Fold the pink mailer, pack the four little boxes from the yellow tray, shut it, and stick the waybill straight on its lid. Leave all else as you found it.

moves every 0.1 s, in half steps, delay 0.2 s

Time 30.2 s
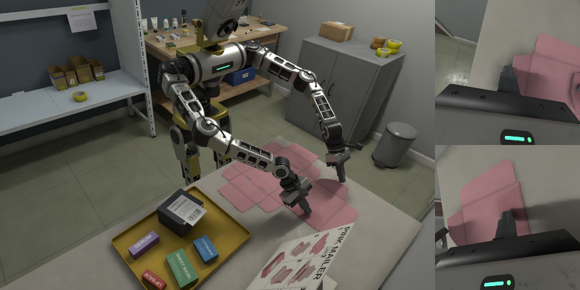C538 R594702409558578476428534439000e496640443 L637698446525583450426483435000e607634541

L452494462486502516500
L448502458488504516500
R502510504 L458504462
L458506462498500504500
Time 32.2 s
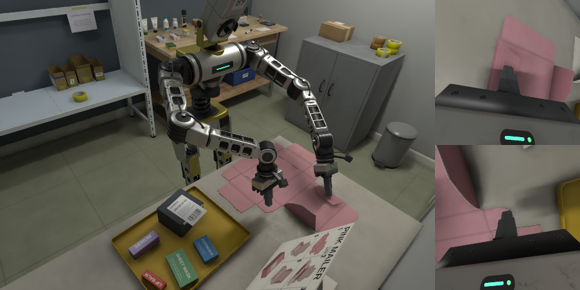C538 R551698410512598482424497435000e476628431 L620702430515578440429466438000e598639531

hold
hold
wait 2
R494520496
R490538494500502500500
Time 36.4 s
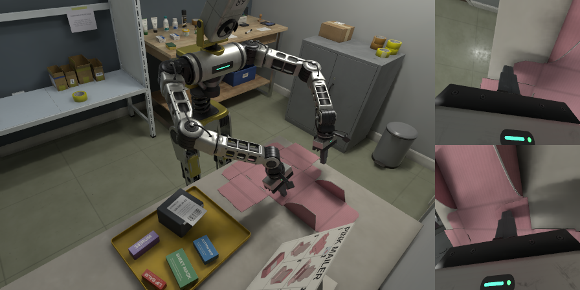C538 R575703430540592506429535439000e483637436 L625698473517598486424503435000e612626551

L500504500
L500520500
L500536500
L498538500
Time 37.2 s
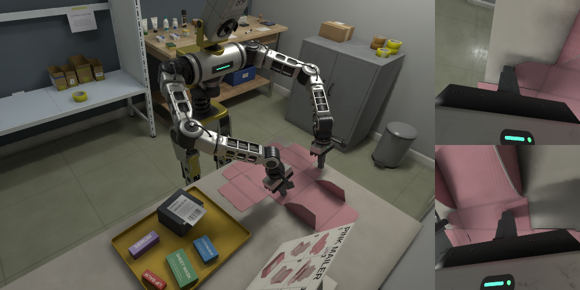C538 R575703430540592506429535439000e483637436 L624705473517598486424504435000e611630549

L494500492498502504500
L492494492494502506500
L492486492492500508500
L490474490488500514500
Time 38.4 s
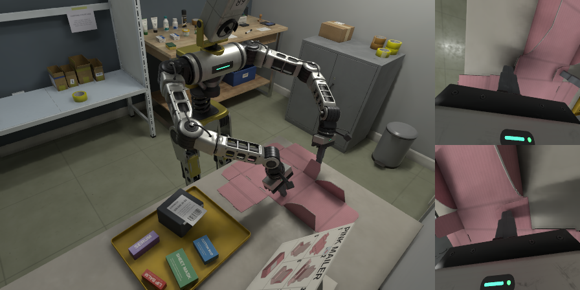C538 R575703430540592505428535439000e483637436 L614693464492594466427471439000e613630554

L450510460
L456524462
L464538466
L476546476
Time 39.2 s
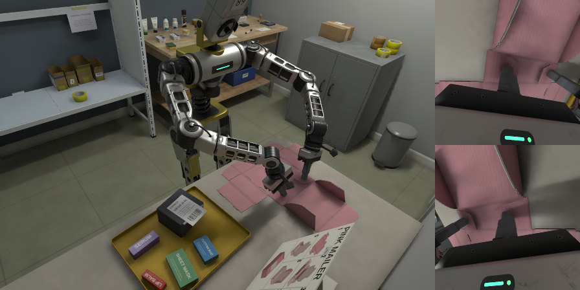C538 R575703430540592505428535439000e483637436 L599703452488592463428466439000e607636543

L490422526512500488500
L490414560514500484500e530434534
L490440594514500484500e534444556
L490472616514500484500
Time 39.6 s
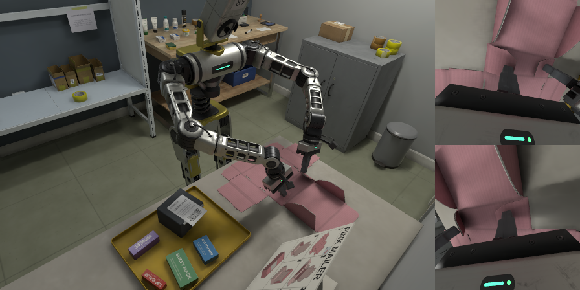C538 R575703430540592505428535439000e483637436 L597689461497595470425478437000e610627546

L489496626514500484500
L487516628514500486500
L489530624512500488500
L491538624512500490500
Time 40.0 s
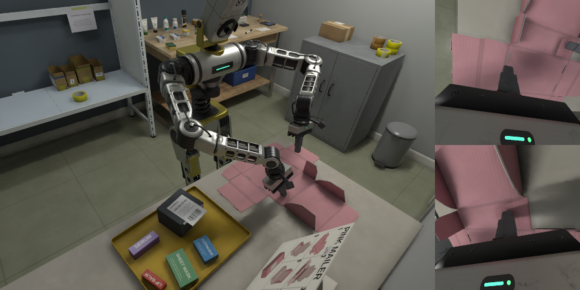C538 R575703430540592505428535439000e483637436 L594689488508597479423492436000e616622563

L492536618510498490500
L492528600510498490500
L492520574508500494500
L496512540
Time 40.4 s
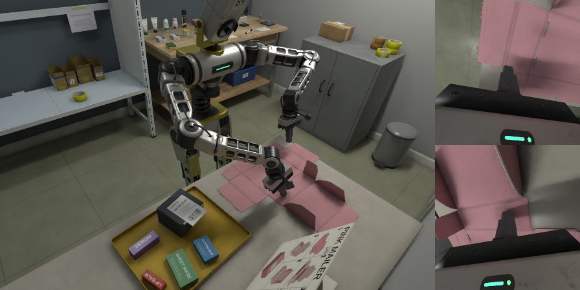C538 R575703430540592505428535439000e483637436 L592695509515598485424501435000e617623579

L500506514502500498500
hold
hold
L502500498
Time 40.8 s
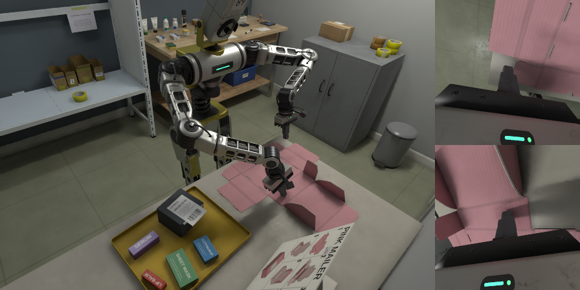C538 R575703430540592505428535439000e483637436 L591696514517598486424504435000e617624582

hold
L502500498
L502500498
hold
hold
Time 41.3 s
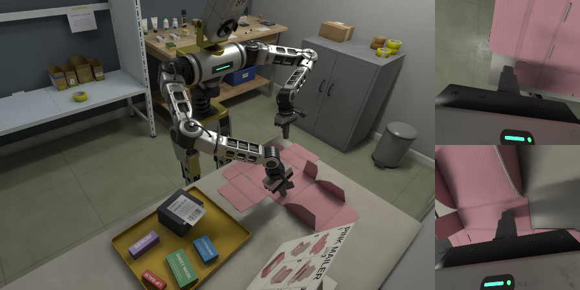C538 R575703430540592505428535439000e483637436 L592696514517598487424504435000e617624582

hold
L498524496500502502500
L496546492
L498548492e500516486
L498534494e500510488
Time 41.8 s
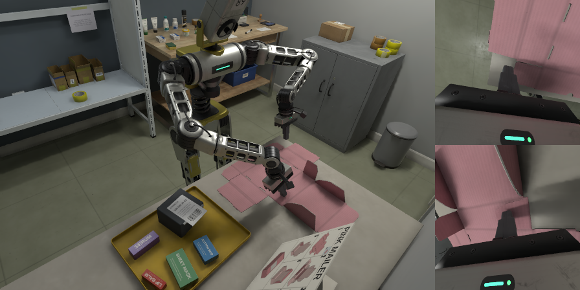C538 R575703430540592505428535439000e483637436 L591701513516598487423504436000e617626581

L492518492e500508486
L486506486498500500500e500506482
L486504486498500502500
L492500490496500504500
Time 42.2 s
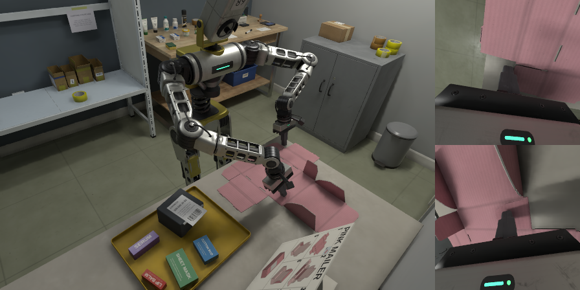C538 R575703430540592505428534439000e483637436 L590705512516598486423504436000e616628577

L492494490494502508500
R500510504 L494486490492502510500
L494472490486500512500
L492464490484500516500
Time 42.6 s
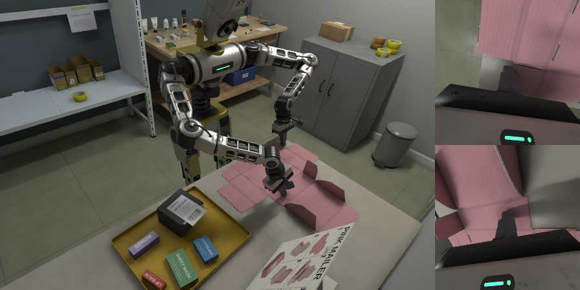C538 R575703430540592505428534439000e483637436 L589705512513598485423501436000e617627579

L488460484482500520500
L482458478480500522500
L472464468482500520500
L462474460484500518500
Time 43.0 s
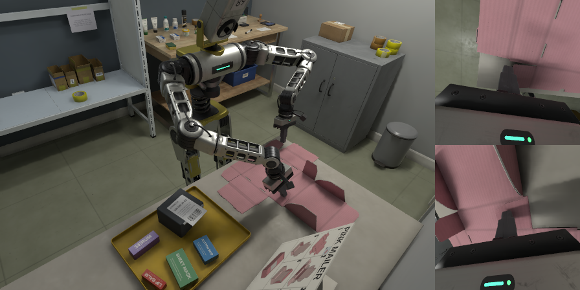C538 R575703430540592505428534439000e483637436 L587697510502597475424485437000e616624587

L454488456486500516500
L446500454488500514500
L446506456492500508500
L450510458
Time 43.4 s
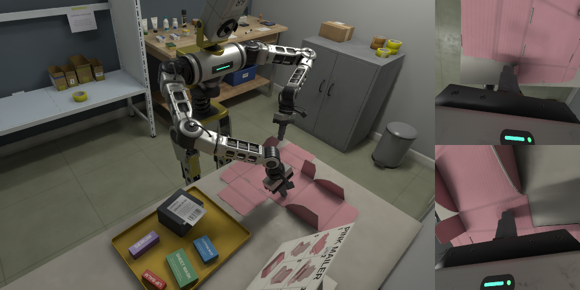C538 R575703430540592505428534439000e483637436 L577693501489593464427468439000e616626583

L456524462e498516438
L462536468e494520444
L472542478e492528462
R498502506 L482542488
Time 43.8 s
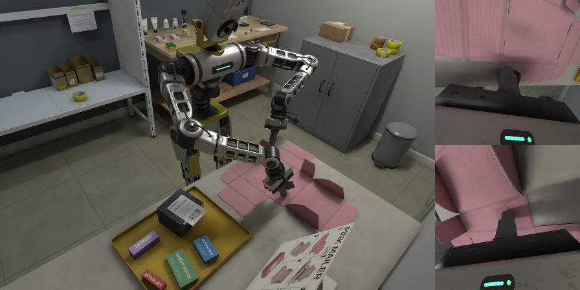C538 R575703430540591505428535439000e483637436 L568696493488592462428466440000e616630570

R490464512496500508500 L492528494
R474420516490500514500 L500504496
R442412522488500516500 L512460492504500494500
R412438530486500518500 L524418482510498490514
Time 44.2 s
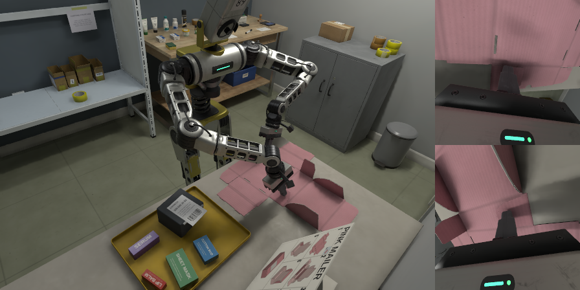C538 R572695432535594502427529438000e482632434 L565703491488592463428466440000e615634567

R392470538486500518500 L530412468512484492511
R384496542488500516500 L534434456514470496519
R380516540490502516500 L536462450514456502500
R380526534490502514500 L536482448512446506521
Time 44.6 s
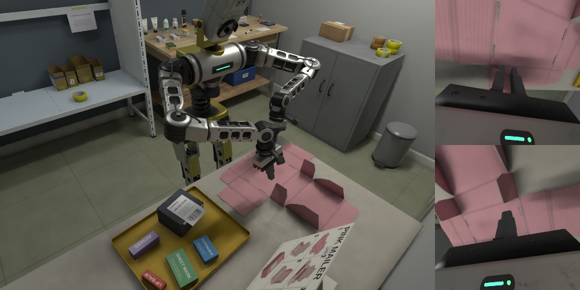C538 R551687440524597492424513436000e467625429 L571687485496595470434475429026e615625559

R380534532490500514500e426498500 L536494448512442508500
R386536528492500512500e428498504 L534500444510442508515
R404532524494500510500 L530506444510442506500
R424526520494500508500 L526510448510442506514
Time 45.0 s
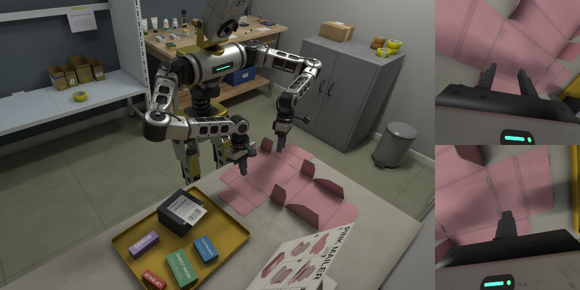C538 R528692446516598485423503436000e451624429 L578685475501597477465479409060e612624548

R456514512496500506500 L524514454510442508500
R486504504 L520518458512442508513
L518520460512442506500
L516520462510442506513
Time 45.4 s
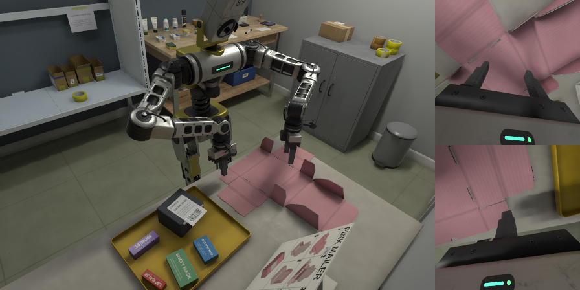C538 R515696449512598481423497436000e445625430 L584687464503599487509487401088e606626537

L516522464510442506500
L518526466510446506504
L514546472506460504500
L510568482502476502500
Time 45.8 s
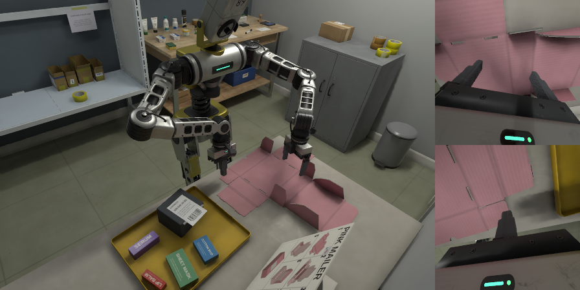C538 R515697449511598481423497436000e445625430 L587692456502600497551497414106e598629527

L506570492500490502500
L504554498500498500500
L502530500
hold
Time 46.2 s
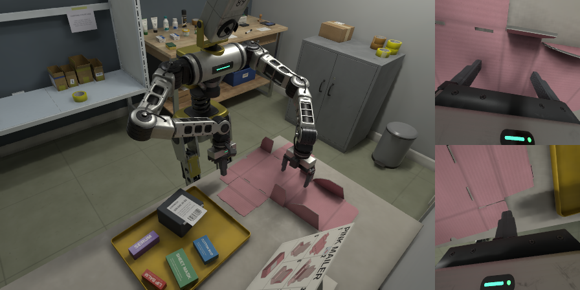C538 R515696449511598481423497436000e445625430 L589705452500600500564500424105e592635523

L500518502
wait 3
R502502498
R502502496
hold
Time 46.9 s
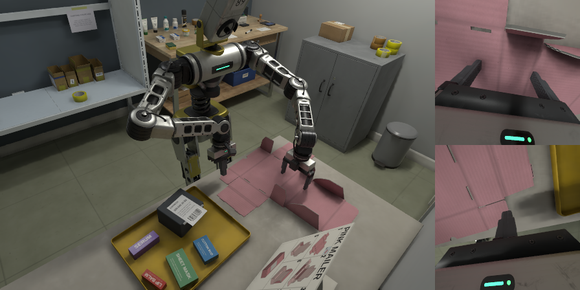C538 R515697449511598481423497436000e445625430 L589705452500600500564500424105e592635523

hold
hold
R498522480502490500500
R494542464502484502500
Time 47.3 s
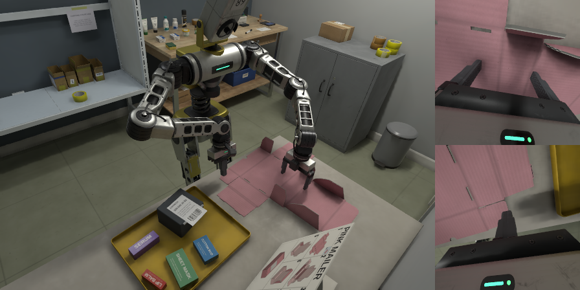C538 R515697448512598482424497435000e445626430 L589705452500600500564500424105e592635523

R492546470500488502500
R500538488500494500500
R510522504
R518506512
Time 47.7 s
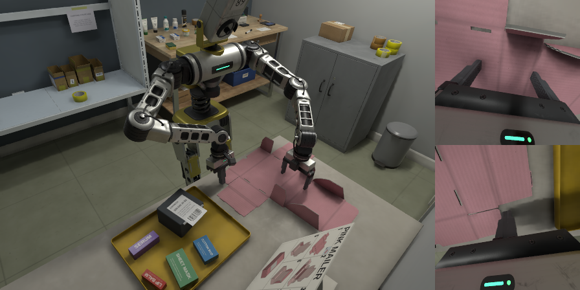C538 R514705444512598483429496430000e443628431 L589705452500600500564500424105e592635523

R518504512502500498500
R512502508504500496500
R510496506508500492500
R510488506510500490500
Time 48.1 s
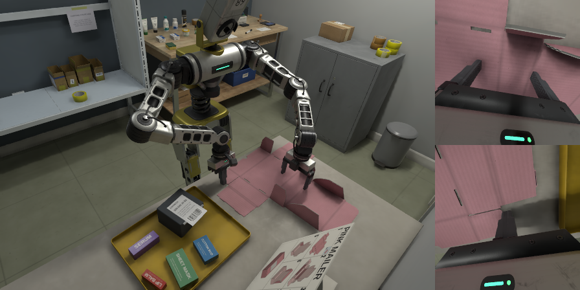C538 R515705445512598484429497430000e445628431 L590705452500600500564500424105e592635522

R512476506512500486500
R516466510514500482500
R520460514518498480500
R526458520520498478500
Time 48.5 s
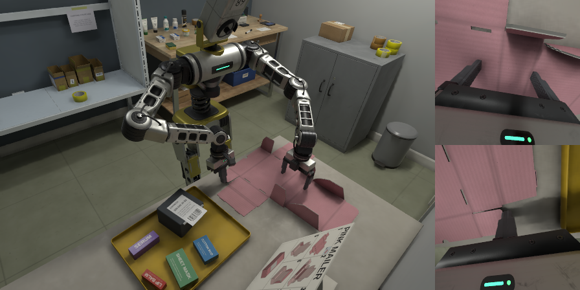C538 R516700446521597492429510430000e439626432 L590705452500600500564500423106e592635523

R536466530518500480500
R546478538516500484500
R552492546516500484500
R550498544514500486500
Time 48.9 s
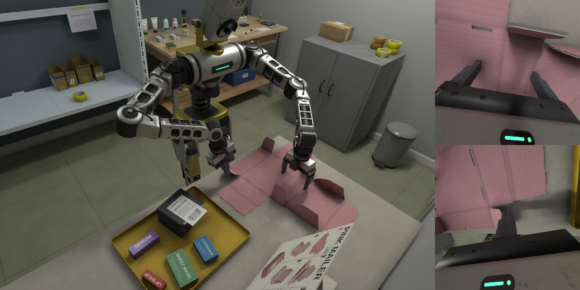C538 R524693452533594505432528432000e436625432 L590705452500600500564500423105e592635523

R548502542e542512490
R548508540502500496500e556512490
R544524538e556518492
R536538534
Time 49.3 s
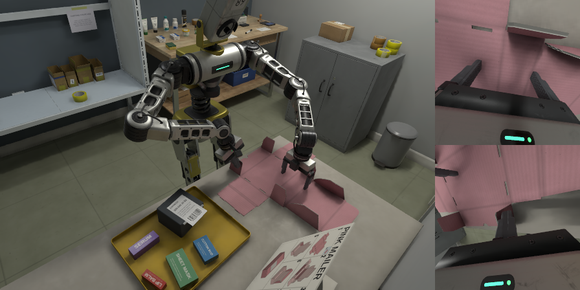C538 R533695462538592509433534434000e446628431 L590705452500600500564500423105e592635523

R524544524
R514542514
R508528506
R502508502500500500500
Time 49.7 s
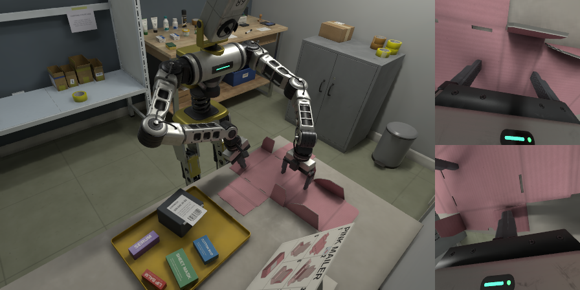C538 R538703466539592509433534434000e454634431 L590705452500600500564500423105e592635523

R500470500490502502500
R496430498478504506514
R486416488468504506512
R472428476462504506533
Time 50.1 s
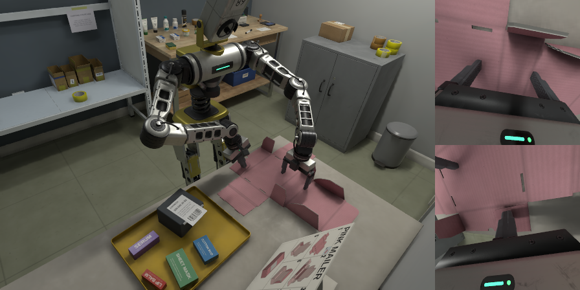C538 R537696467537593501432528432004e456631430 L590705452500600500564500423105e592635523

R462456468458504508500
R462480466458504508500
R476494476474502504500
R492498490490500502500
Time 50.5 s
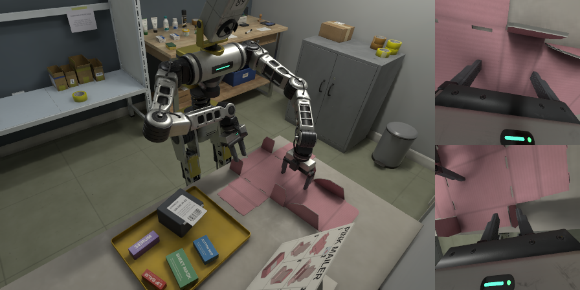C538 R530685461533590472429504429037e459625429 L590705452500600500564500423105e592635523

hold
hold
hold
hold
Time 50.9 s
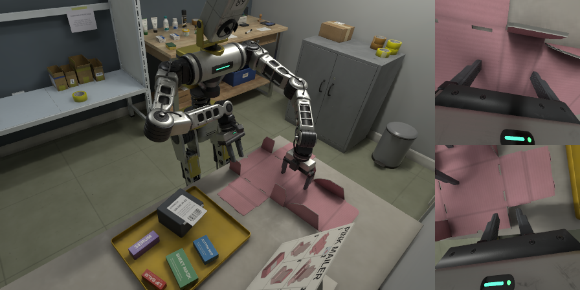C538 R529685460532589468429500429037e459625429 L590705452500600500564500423105e592635523

R504540500494502494493
R506576500486504486482
R504582502486504486500
R502566502490502490482
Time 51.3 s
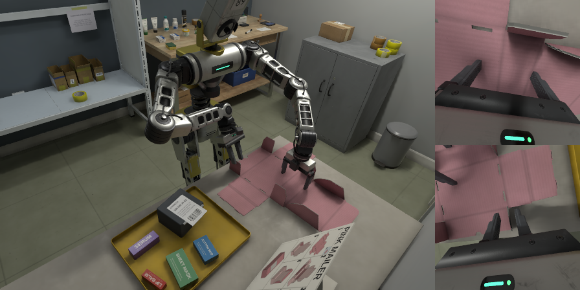C538 R530695460537585462428500431019e460631430 L590705452500600500564500423105e592635523

R500538500494500494500
R498524500
hold
R498524500504500504500
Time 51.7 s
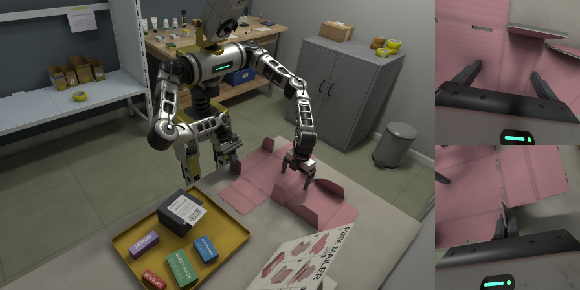C538 R530699460540581458427500431002e461636431 L590705452500600500564500423105e592635522

R498522498514500512500
R500522496526500524500
R502518492542500540500
R504516488552500550500
R506516486556502552500
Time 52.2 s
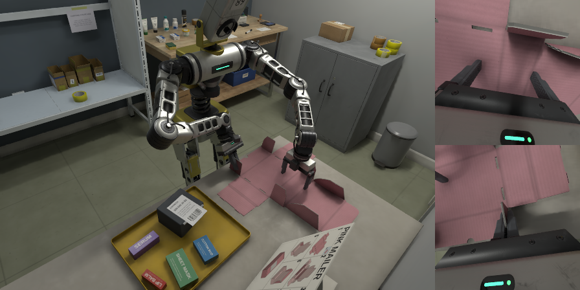C538 R531698460528591470428500431003e462632430 L590705452500600500564500423105e592635522

R508516486554502552500
R508516486552502552500
R508518486550502548500
R506520490542502540500
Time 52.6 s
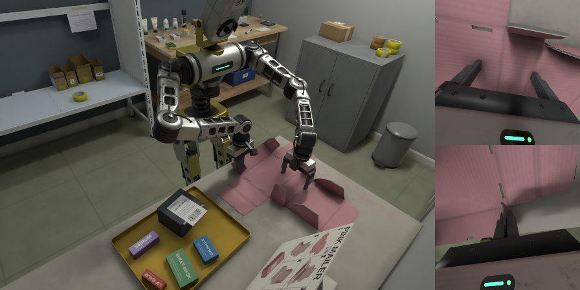C538 R533697457491599509428500431002e471627430 L590705452500600500564500423105e592635522

R504520492532500532518
R500518498518500518500
R498516500508500506500
hold
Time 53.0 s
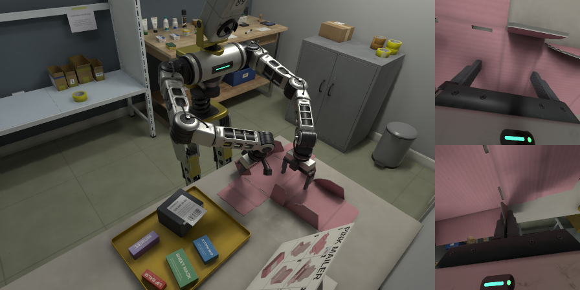C538 R534699455469590532428500431020e482632434 L590705452500600500564500423105e592635523

R498496504498500498503
R476482528492500494500
R452464550486500488500
R432456554480500482500
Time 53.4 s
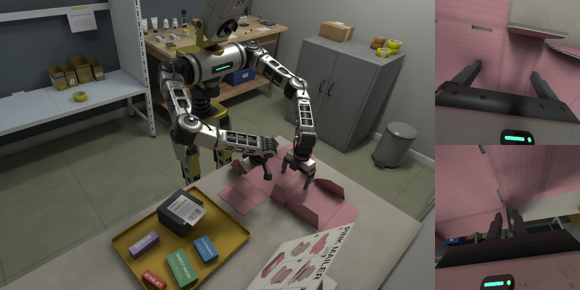C538 R533698457470590532428500431023e479630433 L590705452500600500564500423105e592635523

R422454546476500480494e412458482
R420462500476500480500
R424476438476500478489
R436490396476500478500
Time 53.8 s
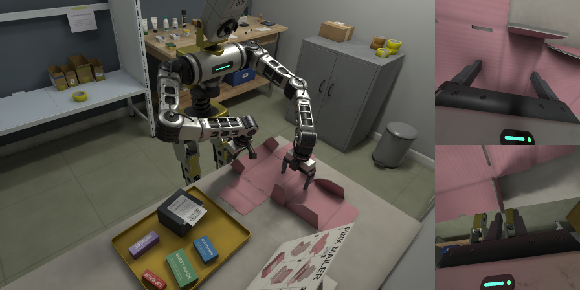C538 R518689467482597517428499430017e459622429 L590705452500600500564500423105e592635522

R452502380474500480500
R487514376476500482500
R521528378480500486490
R544534384484500488500e520502494
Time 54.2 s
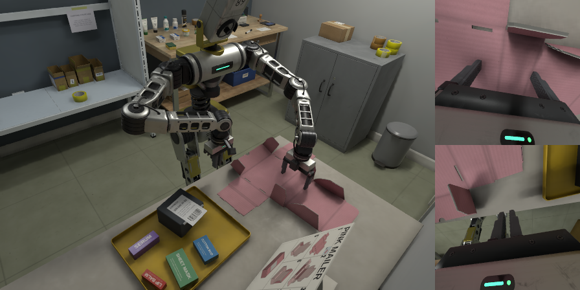C538 R506688442501600496428498431010e436620432 L590705452500600500564500423105e592635523

R556536392486498488500e536508490
R552532406486498490500e540510490
R542530424490500492500e536512492
R528518452494500494500e522510496
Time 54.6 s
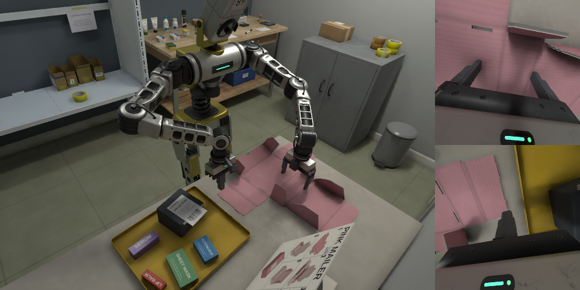C538 R516695419509599486428497431000e442622431 L590705452500600500564500423105e592635523

R512508480
hold
hold
hold
